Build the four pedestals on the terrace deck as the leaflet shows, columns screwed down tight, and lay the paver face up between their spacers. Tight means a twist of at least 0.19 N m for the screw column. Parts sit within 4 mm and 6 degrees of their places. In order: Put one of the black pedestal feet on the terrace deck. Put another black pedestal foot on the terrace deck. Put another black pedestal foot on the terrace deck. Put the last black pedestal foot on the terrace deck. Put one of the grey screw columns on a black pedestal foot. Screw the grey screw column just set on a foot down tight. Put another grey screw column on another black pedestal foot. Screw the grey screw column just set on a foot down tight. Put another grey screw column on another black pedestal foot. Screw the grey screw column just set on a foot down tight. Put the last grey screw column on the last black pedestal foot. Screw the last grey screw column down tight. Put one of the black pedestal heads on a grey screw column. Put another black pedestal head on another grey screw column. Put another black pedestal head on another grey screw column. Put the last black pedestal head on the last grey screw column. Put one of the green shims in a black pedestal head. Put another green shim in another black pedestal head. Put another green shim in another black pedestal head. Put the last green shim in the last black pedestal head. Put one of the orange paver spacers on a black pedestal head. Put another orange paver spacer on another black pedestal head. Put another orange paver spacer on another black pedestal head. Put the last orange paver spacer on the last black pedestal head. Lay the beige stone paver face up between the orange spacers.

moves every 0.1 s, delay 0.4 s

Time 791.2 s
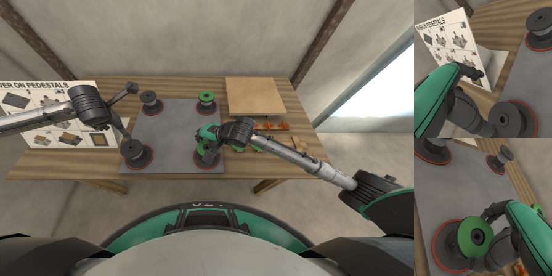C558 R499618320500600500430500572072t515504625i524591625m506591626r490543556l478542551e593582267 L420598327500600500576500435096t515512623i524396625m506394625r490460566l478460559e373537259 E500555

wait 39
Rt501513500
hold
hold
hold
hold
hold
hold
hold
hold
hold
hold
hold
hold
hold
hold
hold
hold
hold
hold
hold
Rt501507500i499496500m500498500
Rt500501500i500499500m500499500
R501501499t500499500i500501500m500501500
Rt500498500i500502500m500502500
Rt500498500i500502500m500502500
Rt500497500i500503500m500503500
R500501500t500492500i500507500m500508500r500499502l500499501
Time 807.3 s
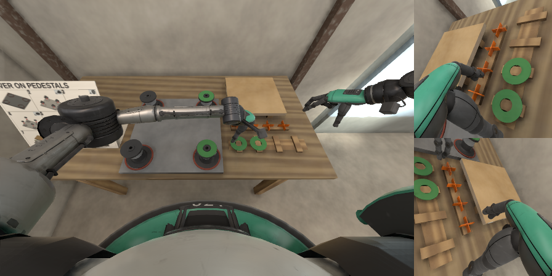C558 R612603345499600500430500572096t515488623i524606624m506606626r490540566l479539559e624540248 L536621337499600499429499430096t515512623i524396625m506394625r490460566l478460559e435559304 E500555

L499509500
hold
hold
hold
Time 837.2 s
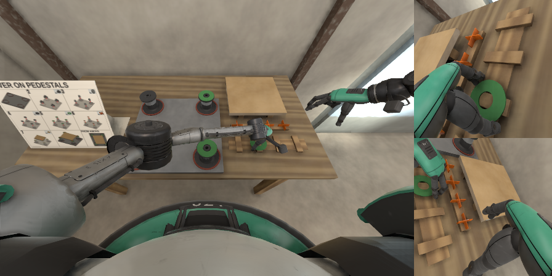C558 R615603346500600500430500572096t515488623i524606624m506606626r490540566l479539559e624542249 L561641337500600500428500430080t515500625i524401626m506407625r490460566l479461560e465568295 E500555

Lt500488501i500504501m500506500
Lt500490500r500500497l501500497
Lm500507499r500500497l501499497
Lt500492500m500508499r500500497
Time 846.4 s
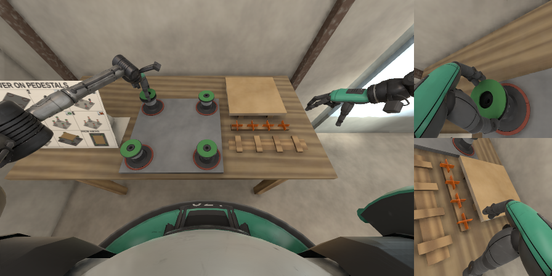C558 R615603346500600500430500572096t515488623i524606624m506606626r490540566l479539559e624542250 L424616395500600500533500405073t516495625i524405627m506408625r490457556l478458551e401553293 E500555

L498503499
L498503500499500499500
L498503500
L499503500
L500503500
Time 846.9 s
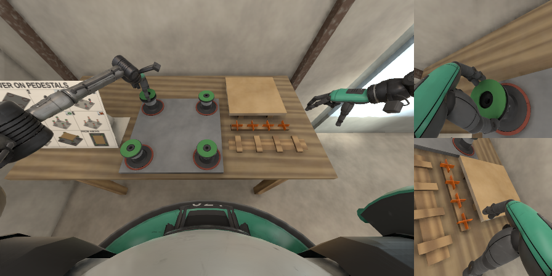C558 R615603346500600500430500572096t515488623i524606624m506606626r490540566l479539559e624542250 L424616395500600500533500405073t516495625i524405627m506408625r490457556l478458551e401553293 E500555

L501503500
hold
hold
hold
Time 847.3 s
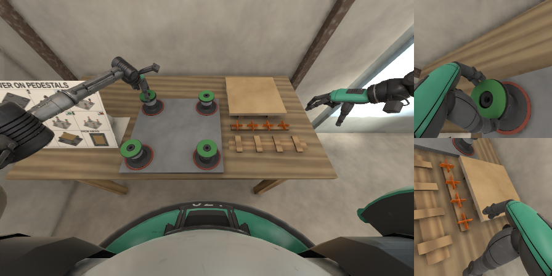C558 R615603346500600500430500572096t515488623i524606624m506606626r490540566l479539559e624542249 L423618395501600499533499406073t516495625i524405627m506408625r490457556l478458551e402553293 E500555

hold
L500502499t499494500m500506500
Lt501500500m500500501
Lt500501500i500499500m500499500
Lt500502500i500498500m500498500
Lt500502500i500497500m500498500
Lt500503500i500497499m500498500
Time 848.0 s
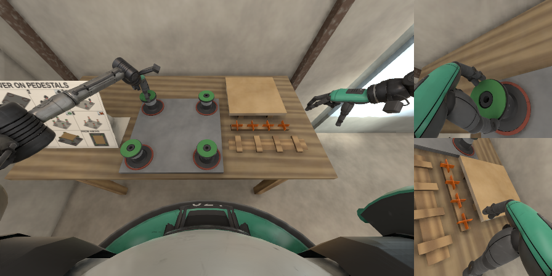C558 R615603346500600500430500572096t515488623i524606624m506606626r490540566l479539559e624542250 L423618395500600499533499406073t515495625i524405627m506408625r490457556l478458551e402554293 E500555

Lt500511500i500496499m500490500r500500503l500501503
Lt500516498i500493498m500486500r500501503
Lt500511498i500492498m500489500r500502507l501502506
Lm500497499r500501504l500501503
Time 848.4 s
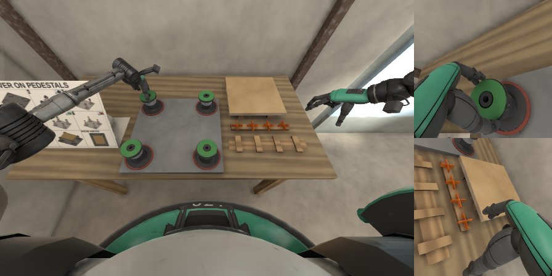C558 R615603346500600500430500572096t515488623i524606624m506606626r490540566l479539559e624542250 L423619395500600499533499406078t516497625i524402627m506405625r490457556l478458551e402554293 E500555

Li500497499m500502500
Lr500500502l500500502
L500499500
Lr500500502
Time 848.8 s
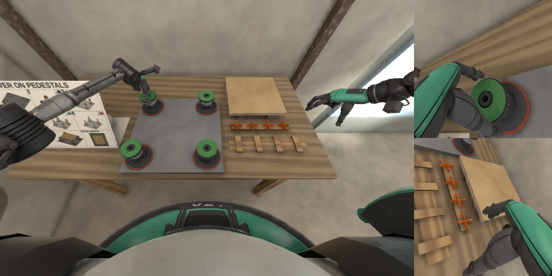C558 R615603346500600500430500572096t515488623i524606624m506606626r490540566l479539559e624542250 L423619395500600499533499405096t516511623i524397625m506392626r490459560l478460554e402554293 E500555

L500498500r500500502l500500502
hold
hold
Lr500501501l501500501
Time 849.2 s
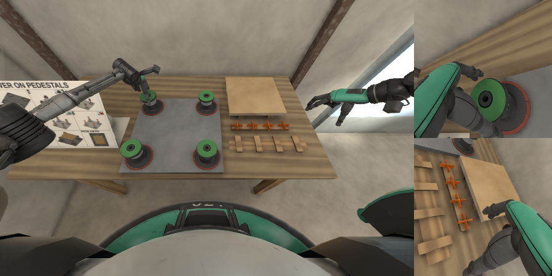C558 R615603346500600500430500572096t515488623i524606624m506606626r490540566l479539559e624542250 L423619395500600499533499405096t516513623i524395624m506394626r490459563l478461557e402554293 E500555

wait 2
L500497499
L500494499
L500487500
L500481500e495491500
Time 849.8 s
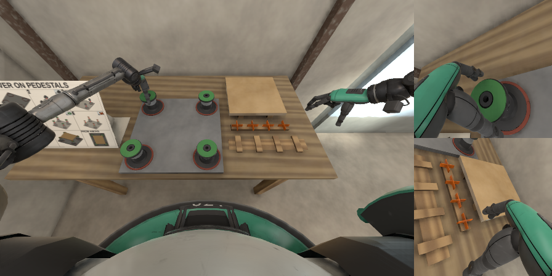C558 R615603346500600500430500572096t515488623i524606624m506606626r490540566l479539559e624542250 L423618395500600499533499406096t516513623i524394624m506394626r490460566l479461560e402554293 E500555

L502475500
L505474498500502500500
L515477494501505500500
L525483490500509500500
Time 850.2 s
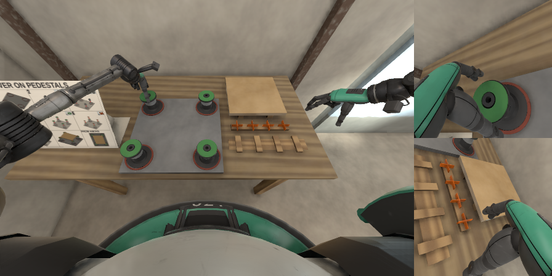C558 R615603346500600500430500572096t515488623i524606624m506606626r490540566l479539559e624542250 L423615395500600499533499405096t516513623i524394624m506394626r490460566l479461560e401553293 E500555

L535490487500512500500
L541495485500514500500e499498500
L543498484500515500500
L543497483499515500500
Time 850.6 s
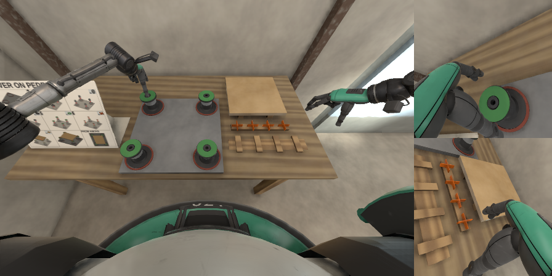C558 R615603346500600500430500572096t515488623i524606624m506606626r490540566l479539559e624542250 L428605393500600500528500404096t516513623i524394624m506394626r490460566l479461560e398549292 E500555

L542498482499515500500
L542498482500515500500
L543499483500515499500
L543499484500515499500e508501507
